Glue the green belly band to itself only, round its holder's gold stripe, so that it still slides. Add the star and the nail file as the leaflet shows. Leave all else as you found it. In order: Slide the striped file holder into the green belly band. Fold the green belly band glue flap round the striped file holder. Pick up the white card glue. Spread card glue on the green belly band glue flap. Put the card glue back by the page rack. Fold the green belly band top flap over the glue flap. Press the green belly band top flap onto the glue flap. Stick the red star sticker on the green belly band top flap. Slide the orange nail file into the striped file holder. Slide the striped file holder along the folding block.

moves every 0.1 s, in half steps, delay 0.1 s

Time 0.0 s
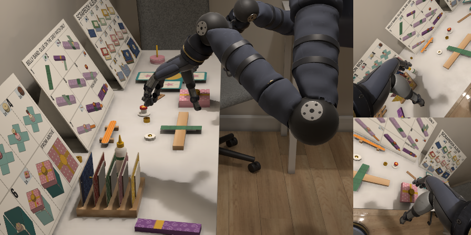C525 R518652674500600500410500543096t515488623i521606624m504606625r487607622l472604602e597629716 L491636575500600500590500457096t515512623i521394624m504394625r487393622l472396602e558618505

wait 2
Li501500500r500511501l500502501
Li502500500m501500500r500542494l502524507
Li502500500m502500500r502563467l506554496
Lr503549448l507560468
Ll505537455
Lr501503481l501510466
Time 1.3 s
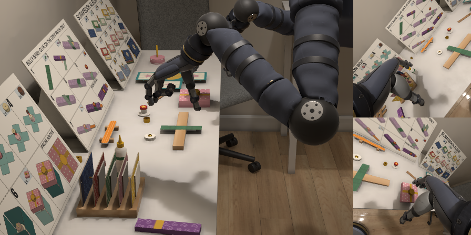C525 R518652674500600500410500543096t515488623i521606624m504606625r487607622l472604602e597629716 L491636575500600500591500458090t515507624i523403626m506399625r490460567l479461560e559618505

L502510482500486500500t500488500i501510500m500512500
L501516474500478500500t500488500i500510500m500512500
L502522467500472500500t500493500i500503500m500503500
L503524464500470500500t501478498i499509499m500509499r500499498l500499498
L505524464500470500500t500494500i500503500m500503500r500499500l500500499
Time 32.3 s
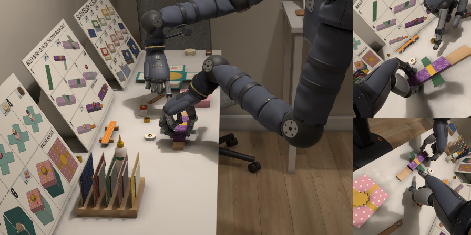C525 R478669672495596528516529406000t533578595i527644596m505540564r490537559l478538554e540606715 L492677620500600502600500491027t515476624i523434626m506434625r490457556l478458551e563643551

R457506485500480500500
R456508481500480500500
R460508479501480502500
R465508477501480502500
R469510476500480500500
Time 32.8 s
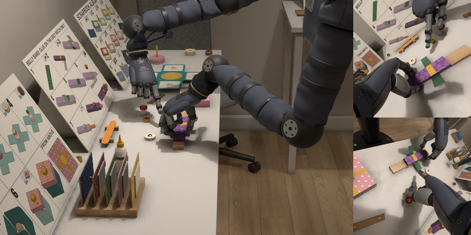C525 R466671667490596527534529410000t533578595i527644596m505540564r490537559l478538554e530604701 L492677620500600502600500491027t515476624i523434625m506434625r490457556l478458551e563643551

R473512474500482500500
R477516475503482501500
R482520475501482502500
R486522480500486500500
R490520485500490500500
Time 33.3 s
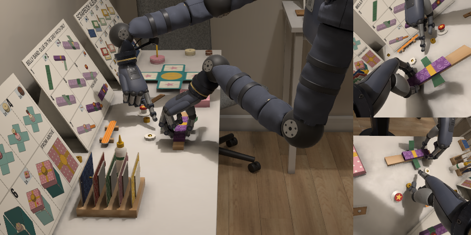C525 R460676660485596525549529418000t533578595i527644596m505540564r490537559l478538554e523602686 L492677620500600502600500491027t515476624i523434626m506434625r490457556l478458551e563643551

R494514490501492502500
R497510493
R499504498500498500500
hold
hold
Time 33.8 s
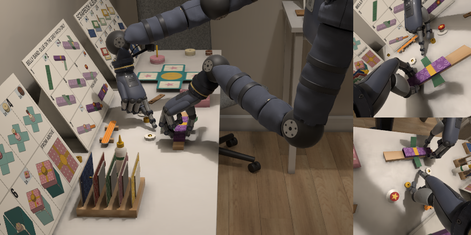C525 R458679658484596524553529420000t533578595i527644596m505540564r490537559l478538554e522602681 L492677620500600502600500491027t515476624i523434626m506434625r490457556l478458551e563643551

hold
R502506495500498500500
R503510490500496500500
R505508490500496500500
R505506491500496500500
R507504495
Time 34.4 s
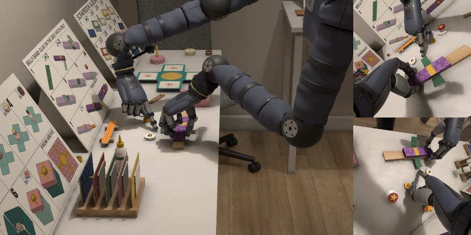C525 R459680656483596524555529422000t533578595i527644596m505540564r490537559l478538554e522603680 L492677620500600502600500491027t515476624i523434625m506434625r490457556l478458551e563643551

R509502496
R508498499
hold
R502496499
R502494499
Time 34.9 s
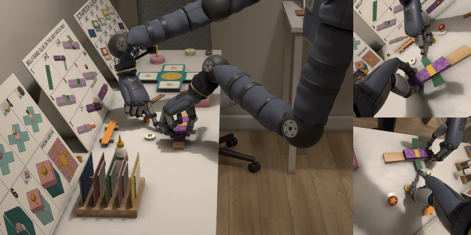C525 R461680655483596524556529422000t533578595i527644596m505540564r490537559l478538554e523604682 L492677620500600502600500491027t515476624i523434625m506434625r490457556l478458551e563643551

R503490501
R503490501
R504488500
R506488500
R506488500
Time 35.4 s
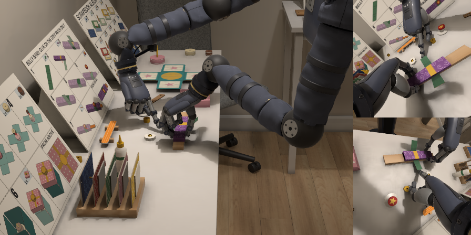C525 R461677655483596524555529422000t533578595i527644596m505540564r490537559l478538554e524604686 L492677620500600502600500491027t515476624i523434625m506434625r490457556l478458551e563643551

R506486500
R508486499i501503496
R509490501i500502497
R511490500i500501499
R510490498e503494518
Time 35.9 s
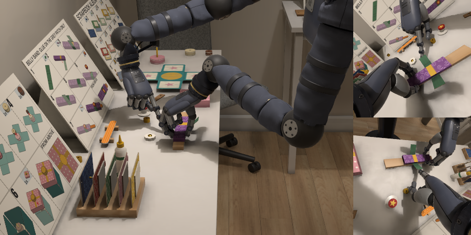C525 R463674656483596524555529422000t533578595i527645595m505540564r490537559l478538554e525604690 L492677620500600502600500491027t515476624i523434625m506434625r490457556l478458551e563643551

R510492498e504494516
R511492500
R513496501500504500500i500499500
R514496503500508500500
R519496503500508500500i500498501
